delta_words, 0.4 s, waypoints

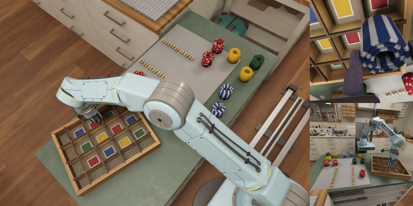R -286 766 331, 0 100 0, -53 0 85, 53. Base. Camera 910, -6 89 44, 100 7 0

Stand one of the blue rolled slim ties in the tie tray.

R left 73 down 4 near 33 tipaway 0 close 10 B500499500
